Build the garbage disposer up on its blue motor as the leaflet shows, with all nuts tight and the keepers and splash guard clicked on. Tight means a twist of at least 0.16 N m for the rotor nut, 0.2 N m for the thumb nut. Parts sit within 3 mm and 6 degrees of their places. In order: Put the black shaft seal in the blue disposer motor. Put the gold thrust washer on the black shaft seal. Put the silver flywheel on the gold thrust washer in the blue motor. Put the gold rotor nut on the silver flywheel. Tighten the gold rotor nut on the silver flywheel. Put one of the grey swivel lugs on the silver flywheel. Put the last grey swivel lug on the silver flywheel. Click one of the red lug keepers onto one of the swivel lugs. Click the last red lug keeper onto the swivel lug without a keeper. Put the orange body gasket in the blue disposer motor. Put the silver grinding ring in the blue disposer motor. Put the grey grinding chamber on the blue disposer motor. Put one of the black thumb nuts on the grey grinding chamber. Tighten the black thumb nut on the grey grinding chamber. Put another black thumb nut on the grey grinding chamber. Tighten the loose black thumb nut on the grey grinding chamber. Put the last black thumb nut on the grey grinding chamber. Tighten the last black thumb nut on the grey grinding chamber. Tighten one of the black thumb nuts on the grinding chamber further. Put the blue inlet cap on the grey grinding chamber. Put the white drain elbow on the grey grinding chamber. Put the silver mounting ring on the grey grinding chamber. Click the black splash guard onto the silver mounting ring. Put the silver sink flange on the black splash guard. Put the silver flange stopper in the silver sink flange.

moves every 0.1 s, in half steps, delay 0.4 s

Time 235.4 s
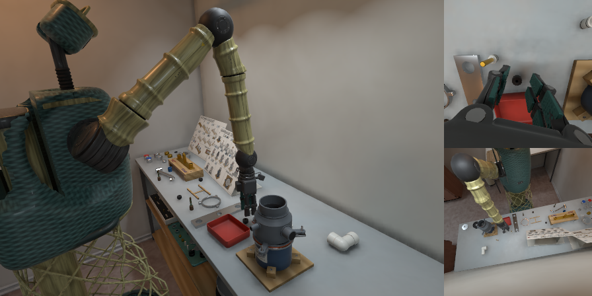C519 R515650487500600500522500402042e495474477

R498516500
R498534498
R500538498
R500530498
R498518498
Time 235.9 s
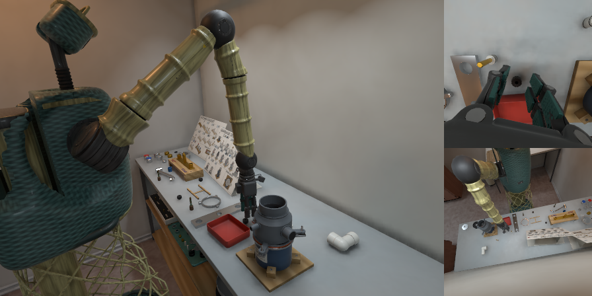C519 R515651487501600500522500402042e496475478

R498510498
R500506500
hold
hold
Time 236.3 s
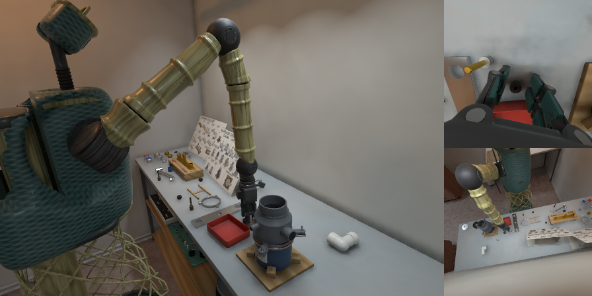C519 R515658487500600500522500402042e500481479

R498498500500500502470
hold
hold
hold
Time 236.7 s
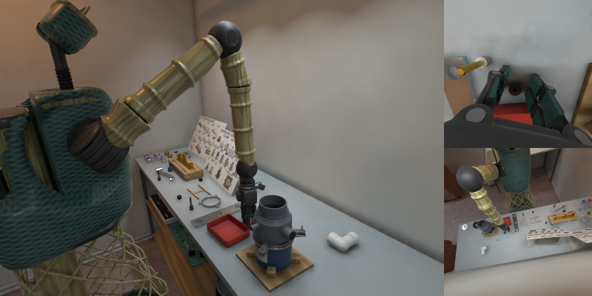C519 R515659486500600500522500402042e500482479

R500496500
R500480500
R500464500
R500454500
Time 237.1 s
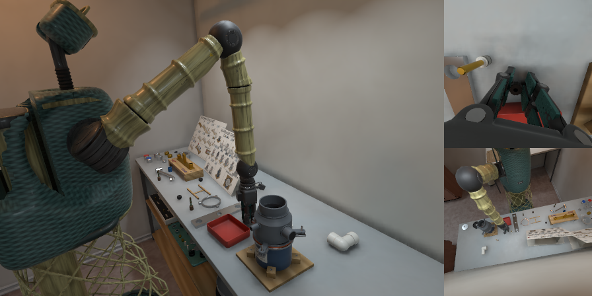C519 R515659486499600500522501403024e501482478

R500458500
R502474500
hold
hold
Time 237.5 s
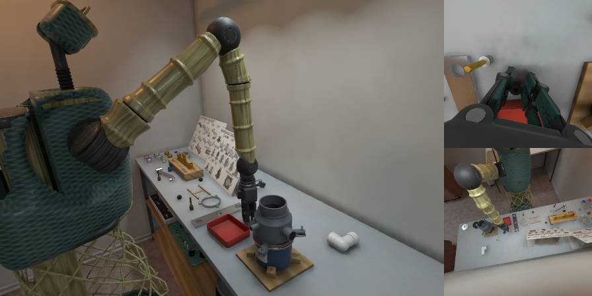C519 R515654486500600501522501402024e497476476

hold
R500480500
R502456498500498498500
R508428492500488500500
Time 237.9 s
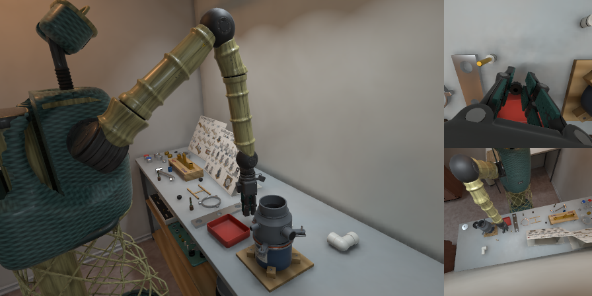C519 R515649486500600500522501402024e495473475

R517406481500476500500
R530396463500462500500
R540396448500452502500
R549402440500450502500
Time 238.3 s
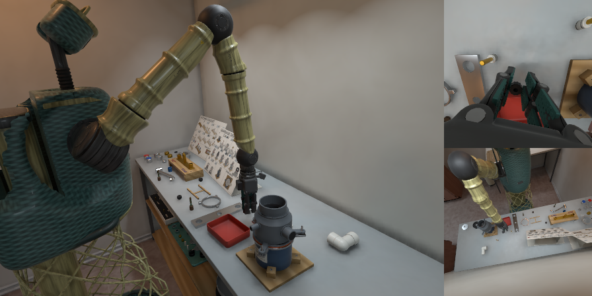C519 R516643486500600500524500403024e490466472

R555408431500448502500
R557416425500448502500
R560426421500448500500e483490357
R566440415500448500500e493506358
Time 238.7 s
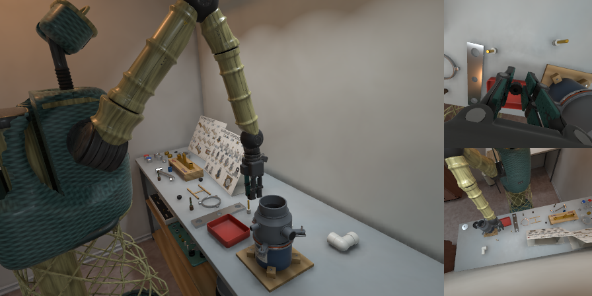C519 R523620477499600501552501414024e481451448

R574454410500448502500e504522370
R580476406500448502500e516538381
R580502408498448500500e527554395
R564546423498448500500e544568420
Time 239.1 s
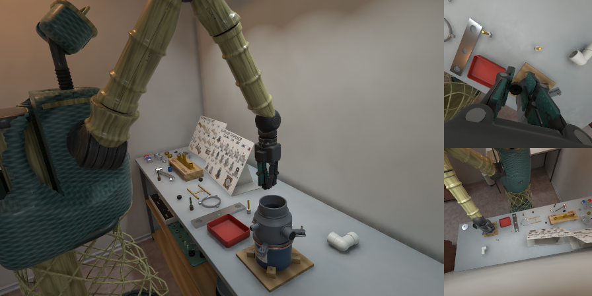C519 R536603461498600502581502441024e477449416

R543582444498450500500
R523592471498464500500
R506580492500478500500
R496556502500488498500
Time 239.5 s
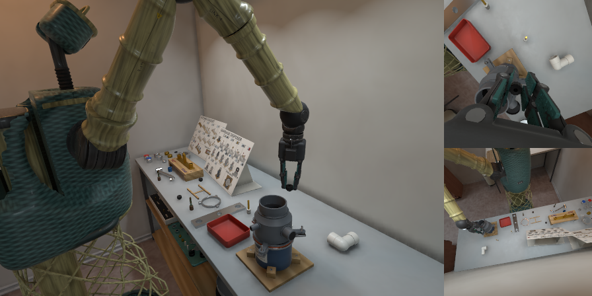C519 R552600441496600501597504476024e483460392

R496536504
R496516502
R498506500
R500500502
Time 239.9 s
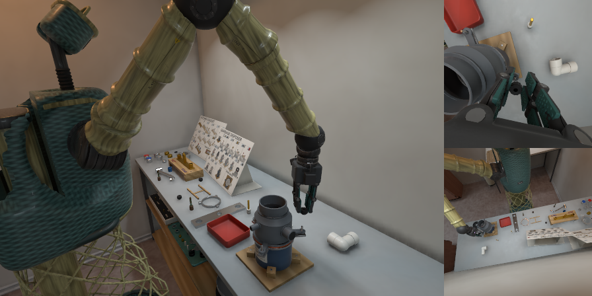C519 R557618435495600500600505500024e493471391

hold
hold
hold
hold
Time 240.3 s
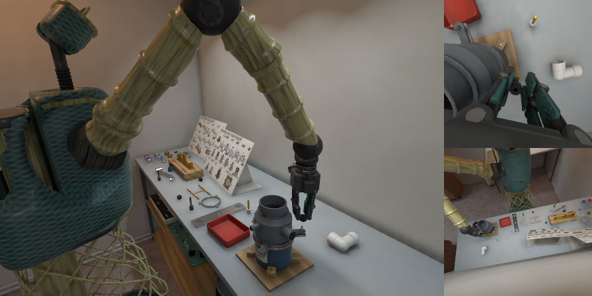C519 R556622435496600500600504501024e495472392

R498500498
hold
R498502496
R496510490
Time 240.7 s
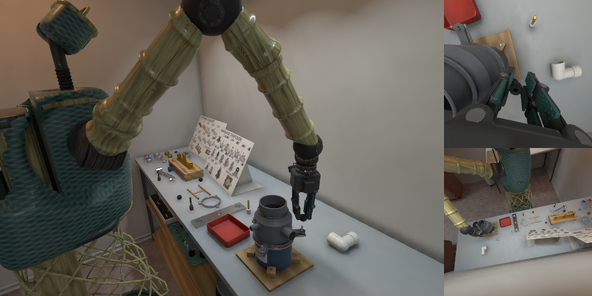C519 R556622436496600500600504501024e495472392

R493518488
R494522490
R494522494
R496518498
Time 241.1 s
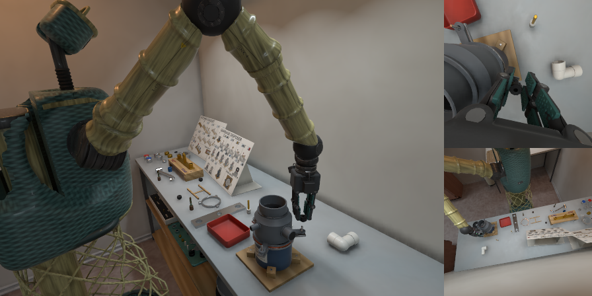C519 R556622435496600500600504501024e495472391

R498520500
R500512500
hold
R500502500
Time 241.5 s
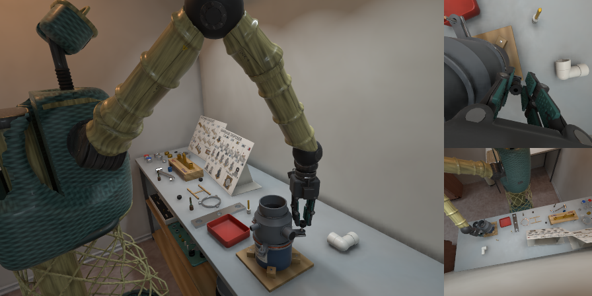C519 R555626433496600500600504501024e497474392

hold
hold
R504502500498550500500e506490532
R510502500496600500500
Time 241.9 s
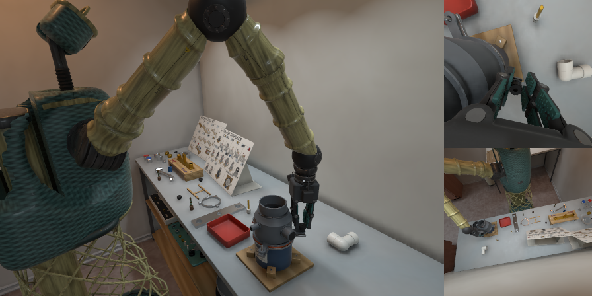C519 R555628433496600500600504501024e498475392

R512504497494618500500
R512504493492618500500
R510502492492618500500
R508502490494610500514
R504502494496570498508
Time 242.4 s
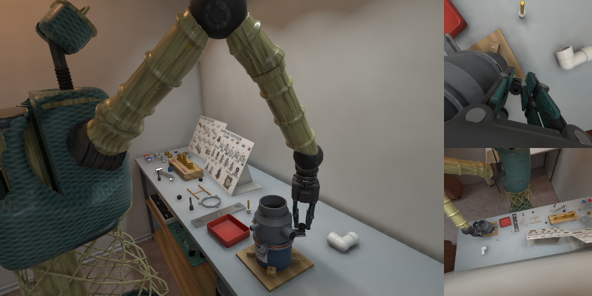C519 R557629433496600501589504455024e499471403

R500500498496524498500
R500496500498504500500
R498498502500492500500
R496498504502450500500
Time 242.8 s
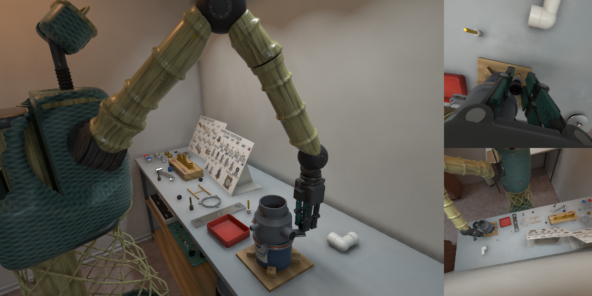C519 R558629431495600501528502404034e500469418

R492496510504406500500e495510432
R489496513506386500500e494514416
R486498511506382500500e496520416
R486498509504384500500e494524416
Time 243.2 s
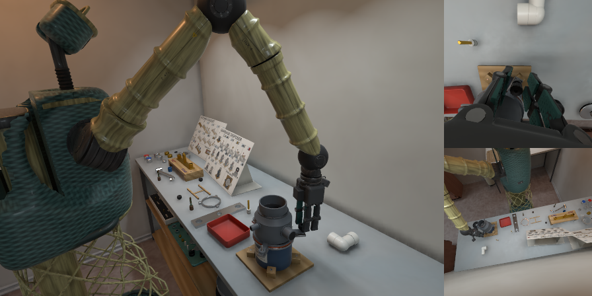C519 R558629431495600500530501405032e500469416

R484500507504392500495
R486500505504432502500
R490498500
R492500492500498502500
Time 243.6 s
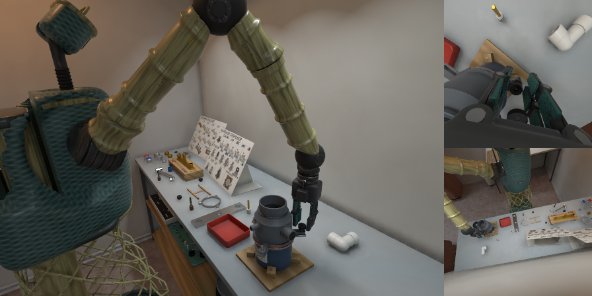C519 R556629433495600500592504460032e498473398

R493500480
R495498472
R494500466
R494500466
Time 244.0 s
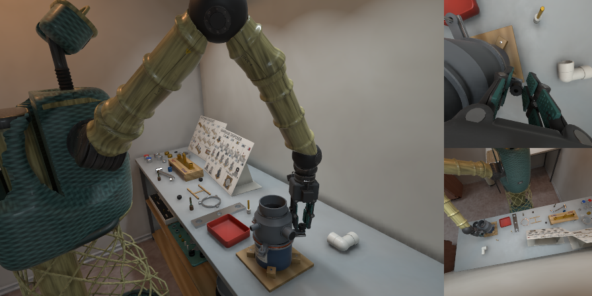C519 R554629433495600500600505502028e497475391

R497500472
R503500482
R510500496
R509500514
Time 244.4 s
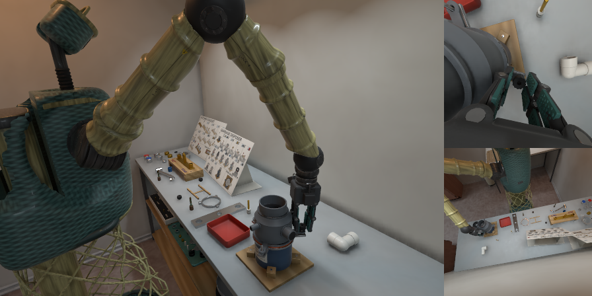C519 R554629428495600501600505502029e496476386

R503500528
R504500536
R504500536
R504500536
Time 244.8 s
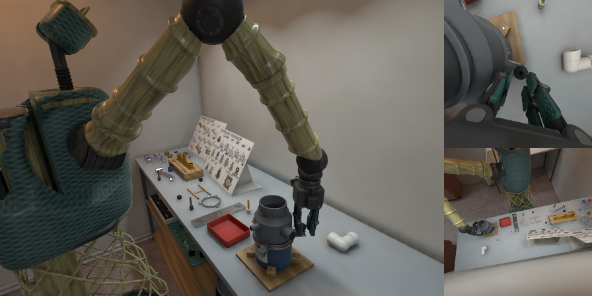C519 R555629425494600500600506501029e496477385

R502498534
R497498524
R490496508
R489496488
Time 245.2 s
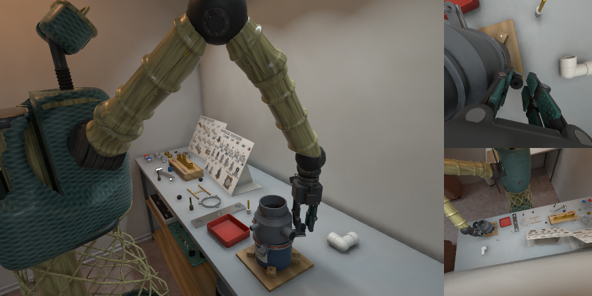C519 R555629431494600499600506501029e498476391

R493498474
R494498466e490504468
R494498464e488504465
R494500462e491504474
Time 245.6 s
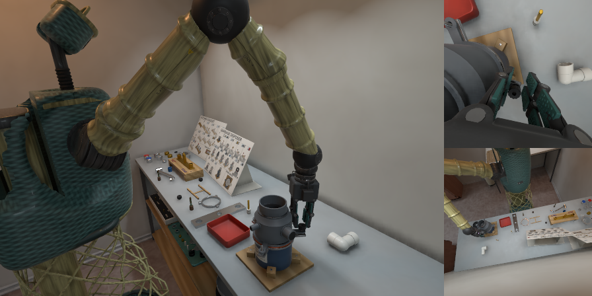C519 R555629435494600500600506501028e498475392

R496500468
R503500480
R508500494
R509500514
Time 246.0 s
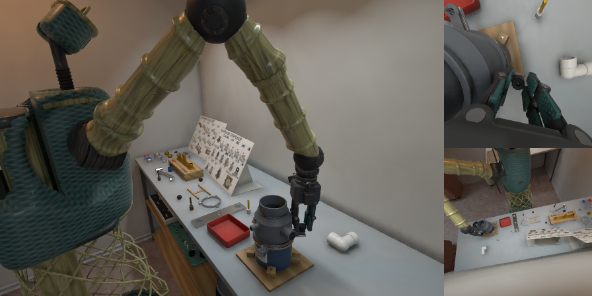C519 R554628428495600500600505501029e496476386

R503500528
R502500536
R502502538
R502500536
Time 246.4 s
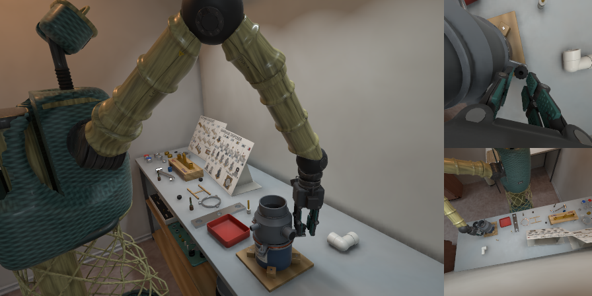C519 R555629425494600500600506501028e496477385

R500500532
R495498522
R488498509
R487496489
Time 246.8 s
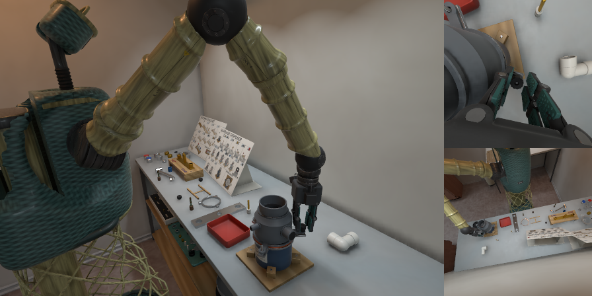C519 R555629432494600500600506501028e498476390

R491498474
R492498464
R492498462
R492500462
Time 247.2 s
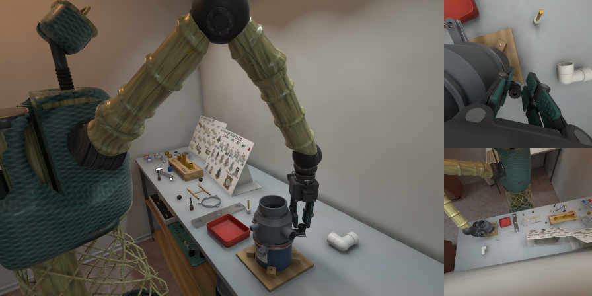C519 R554629435494600500600506501029e498475392

R494500468
R493500478
hold
hold
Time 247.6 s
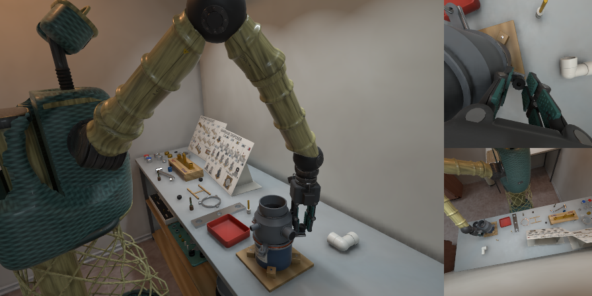C519 R554629428495600501600505501030e496475387

hold
R502500500
R508500504
R509500514
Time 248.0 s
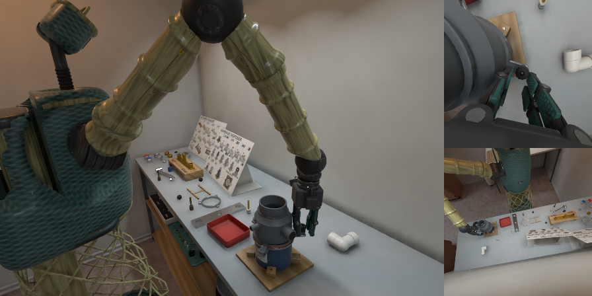C519 R554629424495600501600505500029e495475385

R505500528
R504498536
R504498538e511504516
R504498536e509502514
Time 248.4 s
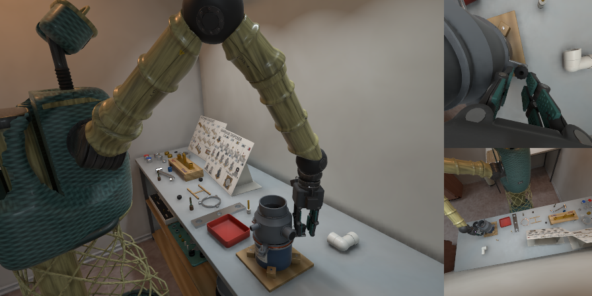C519 R555629425494600500600506500028e496476386

R502498532e507500518
R495498522e501496514
R486496509e494492502
R487496489e492494490
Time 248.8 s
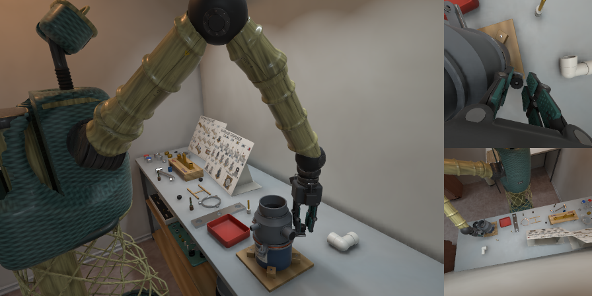C519 R555629432494600500600506501029e498477390

R493496472
R492498464
R492498464
R492500466
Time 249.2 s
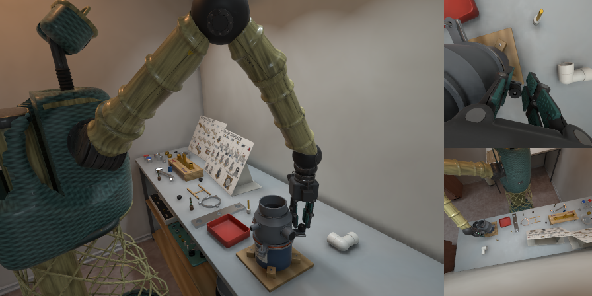C519 R554629435494600500600506501029e498476391

R494500468
R501500478
R508500494
R509500512
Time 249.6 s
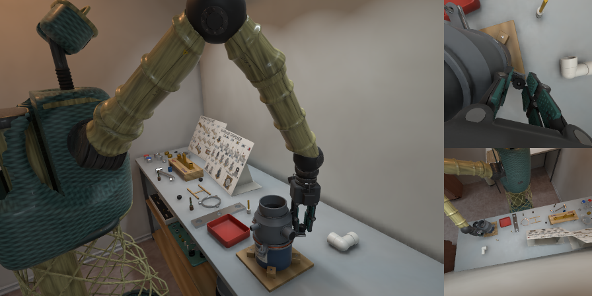C519 R554629428495600501600505501030e496476386

R505500528
R502500534
R504498538
R502498536
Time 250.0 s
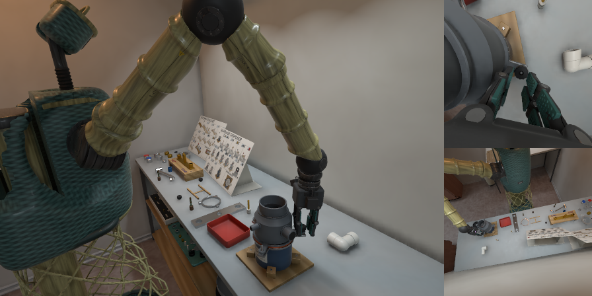C519 R555629425494600500600506501028e496477385

R502498532500500500505
R499498516502500498500
R496500500502500496500
hold
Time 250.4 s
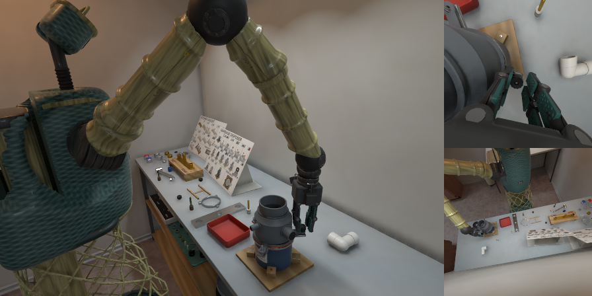C519 R555629431494600500600506501029e498477389

R496498498500500498500
R498498500
hold
hold
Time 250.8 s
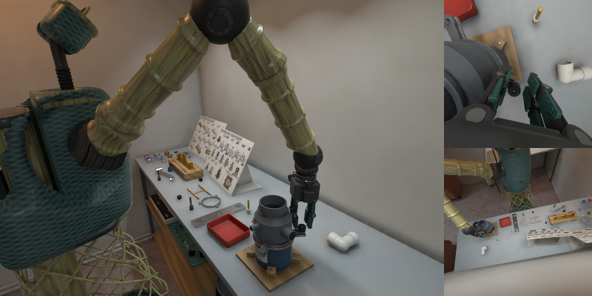C519 R555629434495600500600505501034e498476392

hold
hold
R502482500
R506460500
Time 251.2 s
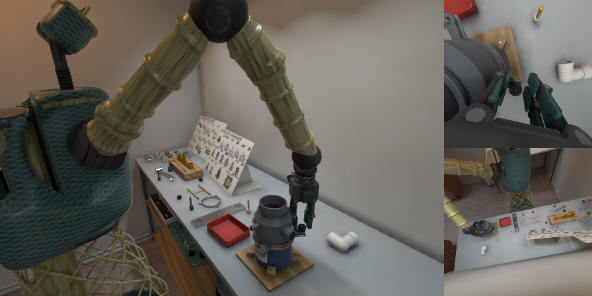C519 R555629434496600500600504501034e498475392

R506430502e465470478
R500408508500498500508e455462476
R488412535500486500500e460462492
R475438565500470500500e477472513
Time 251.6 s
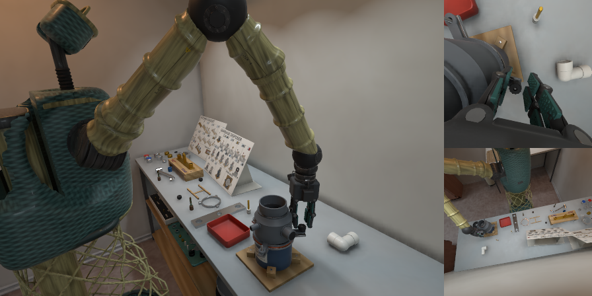C519 R556625433496600500600504501034e496473391

R466480592498458500500e504488534
R461512606498452500500e526504549
R457530612500450500500
R457530614502450500500
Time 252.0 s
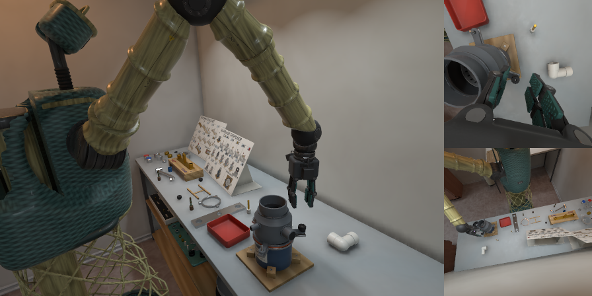C519 R553608441496600500599504512042e488466389

R453526612502450500500
R447526611502450500500
R441524609504450500500e527514565
R435524607504450500500e523514567
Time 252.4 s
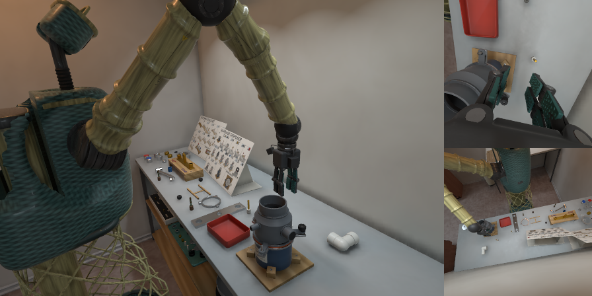C519 R545612464497600498588504547042e494467402

R431520601502450500500e519510571
R425520598502448500500e513508573
R418518596504448500500e510508576
R416518590504450500500e506508576
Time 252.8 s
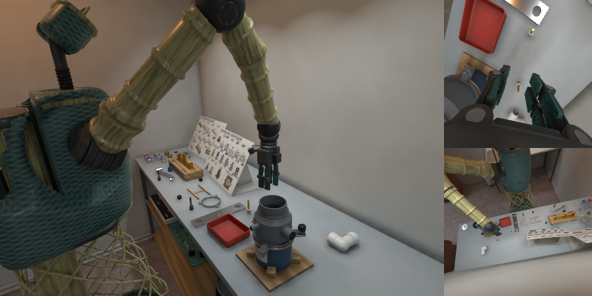C519 R532618488498600497564503577042e500469419

R410516582502450500500e502506578
R404514577502450502500
R399514573502450502500
R397514569502450500500
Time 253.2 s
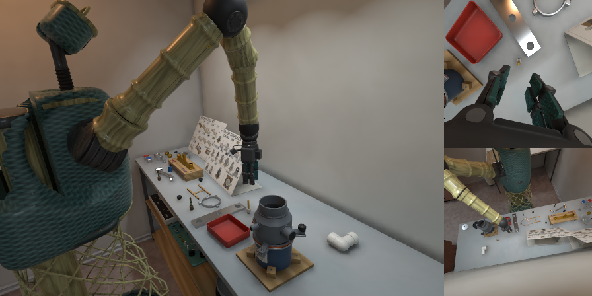C519 R515622509500600497530503595042e502470437

R395510563502450500500
R391508557502450502500e483504573
R386510551502450502500e481508571
R384514546502450502500e474506579
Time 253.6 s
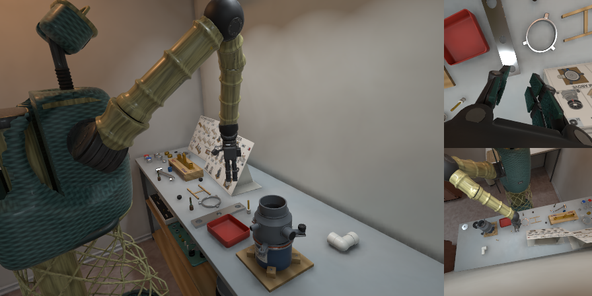C519 R494625525501600498493502600042e499470456

R382516540502450502500
R381518532502450502500
R381522520502450502500
R381524514502450504500
